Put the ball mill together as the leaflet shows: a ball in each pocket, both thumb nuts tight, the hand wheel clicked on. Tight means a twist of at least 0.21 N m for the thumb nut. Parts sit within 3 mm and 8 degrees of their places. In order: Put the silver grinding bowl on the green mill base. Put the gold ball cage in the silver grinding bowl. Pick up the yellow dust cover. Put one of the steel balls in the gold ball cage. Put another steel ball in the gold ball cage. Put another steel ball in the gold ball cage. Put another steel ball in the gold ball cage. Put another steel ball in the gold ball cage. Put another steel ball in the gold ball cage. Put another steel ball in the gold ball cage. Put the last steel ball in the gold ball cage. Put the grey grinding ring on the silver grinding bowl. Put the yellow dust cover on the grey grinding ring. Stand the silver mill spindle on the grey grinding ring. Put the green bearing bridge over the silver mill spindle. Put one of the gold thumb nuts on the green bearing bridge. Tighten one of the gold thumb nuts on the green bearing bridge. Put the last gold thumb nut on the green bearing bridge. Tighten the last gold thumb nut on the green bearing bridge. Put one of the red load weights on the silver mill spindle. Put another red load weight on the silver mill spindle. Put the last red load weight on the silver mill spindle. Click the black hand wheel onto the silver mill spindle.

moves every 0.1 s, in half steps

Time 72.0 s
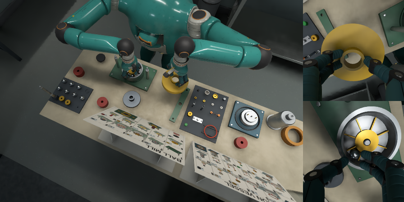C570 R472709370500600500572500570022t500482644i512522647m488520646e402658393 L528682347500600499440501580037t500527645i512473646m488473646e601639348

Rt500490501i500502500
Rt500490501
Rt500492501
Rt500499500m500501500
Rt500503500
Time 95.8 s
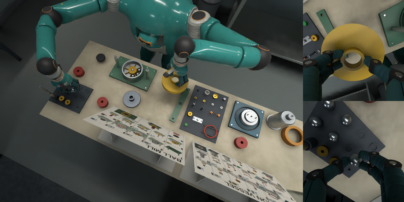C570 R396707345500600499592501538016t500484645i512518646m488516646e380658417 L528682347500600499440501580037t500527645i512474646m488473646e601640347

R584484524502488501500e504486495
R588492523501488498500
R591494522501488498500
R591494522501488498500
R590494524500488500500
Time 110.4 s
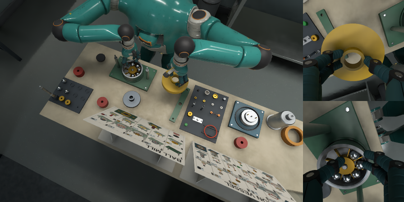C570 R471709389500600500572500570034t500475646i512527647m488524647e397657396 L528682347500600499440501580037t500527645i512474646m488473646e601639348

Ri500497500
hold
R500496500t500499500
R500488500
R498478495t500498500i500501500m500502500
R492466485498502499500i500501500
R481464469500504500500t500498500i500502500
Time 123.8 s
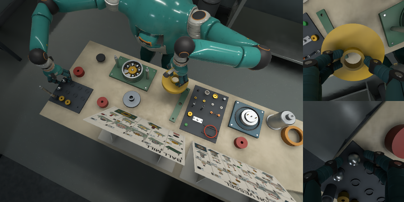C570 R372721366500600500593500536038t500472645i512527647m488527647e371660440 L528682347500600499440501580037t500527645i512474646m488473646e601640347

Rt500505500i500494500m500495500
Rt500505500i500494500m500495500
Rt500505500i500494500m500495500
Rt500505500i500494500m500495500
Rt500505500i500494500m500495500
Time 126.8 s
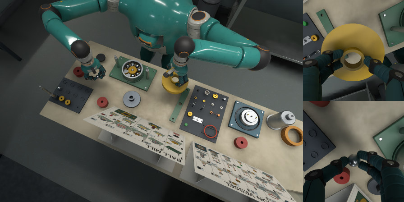C570 R427702362499600500584501554016t500482645i512515647m488516646e381655416 L528682347500600499440501580037t500527645i512474646m488473646e601640347

R590494496501490498500
R588496501501490498500
R584498508500488500500
R573500527500488500500
R557500548501488498500
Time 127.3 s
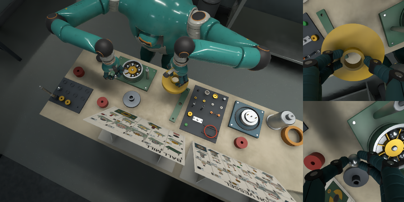C570 R451701363499600500578501562016t500482645i512515647m488516646e391655403 L528682347500600499440501580037t500527645i512474646m488473646e601640347

R541502559499490497500
R529506560500490500500
R523512550500492500500
R520518538501494498500
R513524524501496498500
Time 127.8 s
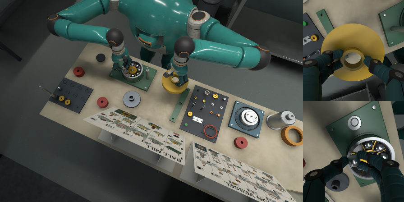C570 R461704378500600500572501569016t500482645i512515647m488516646e392655402 L528682347500600499440501580037t500527645i512474646m488473646e601640347

R506526511
R503522503
R502518501
R501510498
Rt500511496i500489496m500493498
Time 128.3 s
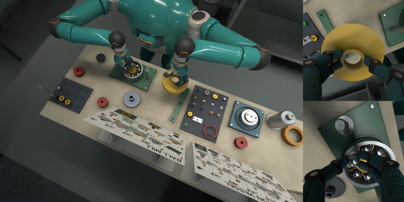C570 R462709379500600500572500570016t500482645i512515647m488516646e391659401 L528682347500600499440501580037t500527645i512474646m488473646e601640347

R500502500t500505498i500495498m500497499
Rt500499500i500501500m500501500
Rt500498500i500502500m500502500
Rt500497500i500502500m500503500
Rt500495501i500503500m500503500
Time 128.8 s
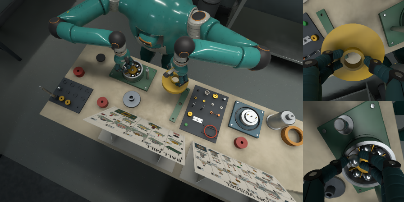C570 R462709379500600500572500570020t500481645i512518647m488518647e392659401 L528682347500600499440501580037t500527645i512474646m488473646e601640347

Rt500492501i500508500m500506500
Rt500491501i500507500
Rt500491501
Rt500496500
Rt500501500
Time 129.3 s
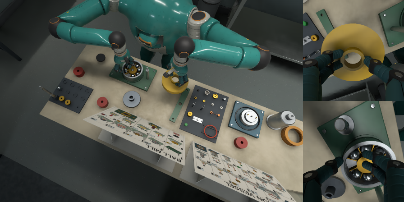C570 R462710379500600500572500570036t500471646i512525647m488524647e391659401 L528682347500600499440501580037t500527645i512474646m488473646e601640347

Rt500503500
hold
hold
hold
R500488500m500501500
R499478497t500499500i500501500m500502500
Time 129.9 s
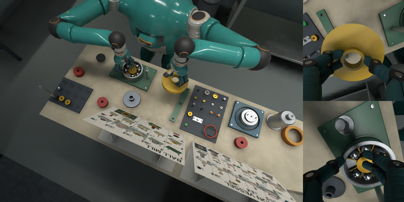C570 R462709379500600500572500570034t500474646i512525647m488524647e392658401 L528682347500600499440501580037t500527645i512474646m488473646e601640347

R494468489500502500500
R489466477500504500500t500498500i500502500m500502500
R478474452500508500500t500498500
R465486429500512500500t500498500i500502500m500502500
R447496425500516500500e493496510
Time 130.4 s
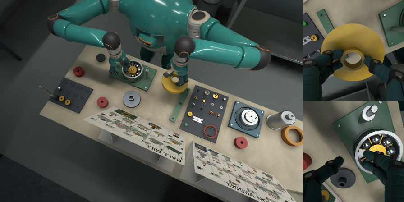C570 R458702371500600500575500566038t500472646i512527647m488527647e392655402 L528682348500600499440501580037t500527645i512474646m488473646e601640347

R429500434499518502500
R415502456499520502500
R406508479500522500500
R403504490498522499500
R404506493497522501500
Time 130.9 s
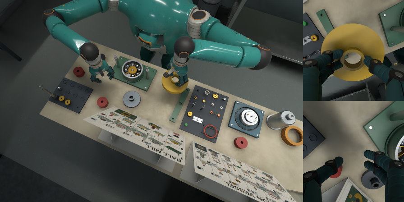C570 R435702359500600500587500550040t500471646i512528647m488528647e384655412 L528682347500600499440501580037t500527645i512474646m488473646e601640347

R403508495499524502500
R402508497499524502500
R401508494500522500500
R402508492500522500500
R400508491499522502500
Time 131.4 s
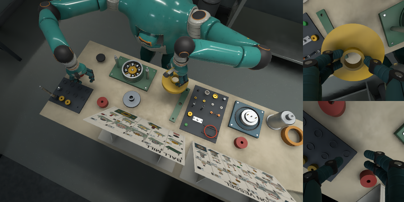C570 R411704357500600500595500532040t500471646i512528647m488528647e377656423 L528682347500600499440501580037t500527645i512474646m488473646e601640347

R401506494499522502500
R401504494500522500500
R404502493500522500500
R406504494499522502500
R410506494499520502500
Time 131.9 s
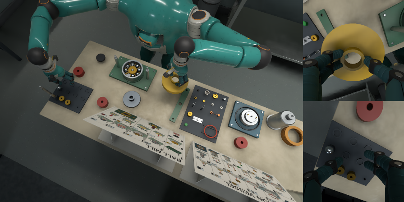C570 R384706355500600500599500512040t500471646i512528647m488528647e374657429 L528682347500600499440501580037t500527645i512474646m488473646e601640347

R419516493499518502500
R435528494499514502500
R460542497499508502500
R481550498499504502500e498512499
R496546500
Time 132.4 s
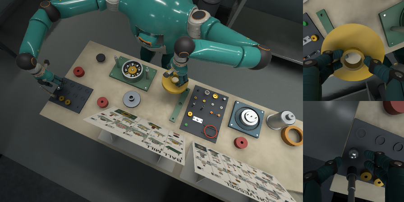C570 R367715354500600500600500499040t500471646i512528647m488528647e374660428 L528682347500600499440501580037t500527645i512474646m488473646e601640347

R500536500
R500526500500500500500
R502518501
hold
hold
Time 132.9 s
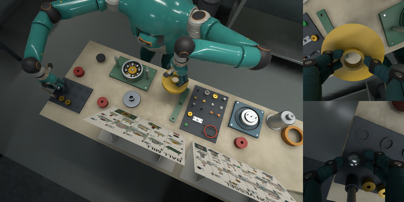C570 R368721354499600500600501499040t500471646i512528647m488528647e374662428 L528682347500600499440501580037t500527645i512474646m488473646e601640347

hold
Rt500506500i500494500m500494500
hold
Rt500506500i500493500m500494500
Rt500506500i500493500m500494500
Rt500506500i500493500m500494500
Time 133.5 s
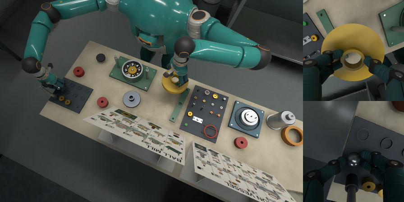C570 R368721354499600500600501499026t500478646i512521647m488521647e374662428 L528682347500600499440501580037t500527645i512474646m488473646e601640347

Rt500506500i500493500m500494500
Rt500506500i500493500m500494500
Rt500502499i500497499m500498499
Rt500507497i500494497m500495498
Rt500512495i500491496m500492497
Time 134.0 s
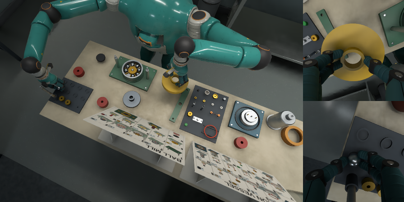C570 R368721354499600500600501499018t500481646i512516647m488517647e374662428 L528682347500600499440501580037t500527645i512474646m488473646e601640347

Rt500515494i500489495m500490496
R500500500
Ri500489496m500489496
hold
hold
R500492500
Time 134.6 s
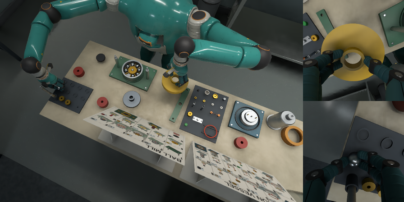C570 R368721354499600500600501499016t500483646i512515647m488517647e374662428 L528682347500600499440501580037t500527645i512474646m488473646e601640347

R500482500
R500468500
R502460501
R510450502500498500500
R525444503500494500500
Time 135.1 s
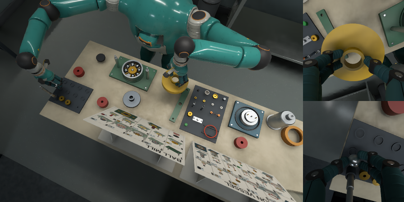C570 R369711354499600499600501500016t500483646i512515647m488517647e374659428 L528682347500600499440501580037t500527645i512474646m488473646e601640347

R551454504500488500500
R575472504500484500500
R588486506502480501500
R591492507503480499500
R594494506501480498500
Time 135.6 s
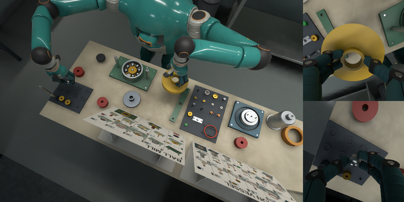C570 R390705356499600500599501516016t500483646i512515647m488517647e375656428 L528682347500600499440501580037t500527645i512474646m488473646e601640347

R594494506501478498500
R594494506501478498500
R596492507500480500500
R593492508500480500500e515492472
R591494507501478498500
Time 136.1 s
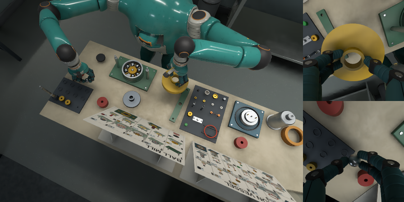C570 R415703358499600500593501535016t500483646i512515647m488517647e378655422 L528682347500600499440501580037t500527645i512474646m488473646e601640347

R592494505501478498500
R594498506501480498500
R592494505500480500500
R591494507500478500500
R592494510501478498500
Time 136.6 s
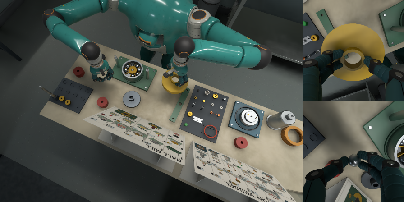C570 R440702359499600500584501554016t500483645i512515647m488517647e385655410 L528682347500600499440501580037t500527645i512474646m488473646e601639347

R591496514501480498500
R582498523500482500500
R572500531500482500500
R557502540501484498500
R547506542501488498500
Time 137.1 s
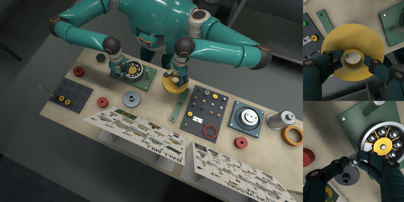C570 R459702366499600500575501566016t500483645i512515647m488517647e394655400 L528682347500600499440501580037t500527645i512474646m488473646e601639347

R537512539500490500500
R526518530500492500500
R517524517e502506496
R507528508
R502522501
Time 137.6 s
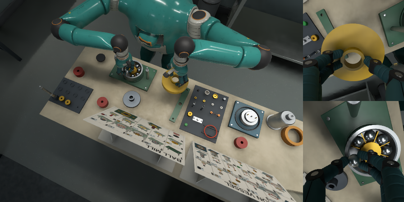C570 R465707373499600500572501570016t500483645i512515647m488517647e396657398 L528682347500600499440501580037t500527645i512474646m488473646e601640347

R501514498
R498508499
Rt500511496i500492498m500492498
Rt500504499i500497499m500497499
Rt500499500i500501500m500501500
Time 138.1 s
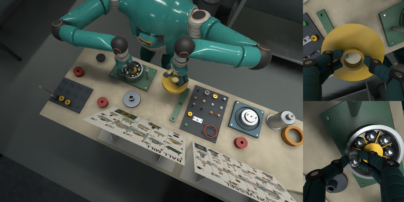C570 R465709372500600500572500570017t500482646i512516647m488517647e396658398 L528682347500600499440501580037t500527645i512474646m488473646e601639347

Rt500498500i500502500m500502500
Rt500497500i500503500m500503500
Rt500496500i500504500m500504500
Rt500494500i500507500m500506500
hold
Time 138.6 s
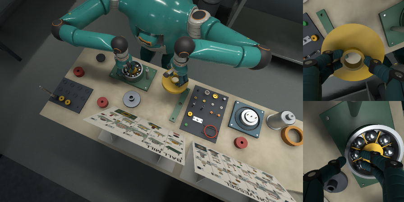C570 R465709372500600500572500570029t500476646i512522647m488523647e396658398 L528682347500600499440501580037t500527645i512474646m488473646e601639347

hold
hold
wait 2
R500492500t500499500i500501500
R501480498t500497500i500503500m500502500
R503470488
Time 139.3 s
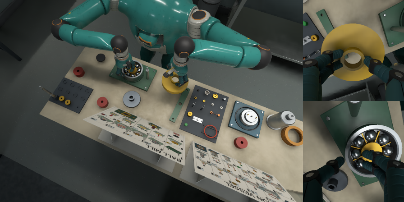C570 R465707372500600500572500570035t500474646i512525647m488525647e396657398 L528682347500600499440501580037t500527645i512474646m488473646e601640347

R508468473t500497500m500503500
R511478448i500502500
R515494425t500497500i500503500m500503500
R515498415
R516498413i500503499m500503499
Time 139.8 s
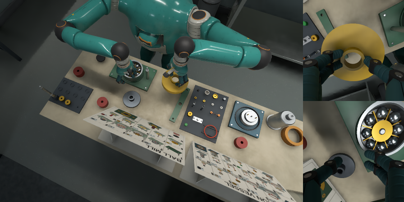C570 R468702357500600501572500570042t500469646i512529647m488529647e404655392 L528682347500600499440501580037t500527645i512474646m488473646e601640347

R514502418
R513508429t500499500
R512520446m500501500
R509534462
R506538478
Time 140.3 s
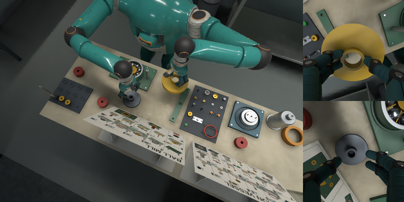C570 R471707340499600501572500570046t500468646i512531646m488531646e414657385 L528682347500600499440501580037t500527645i512474646m488473646e601639347

R503534488
R503526495
R502518496
hold
Lt500476491i500519494m500518495
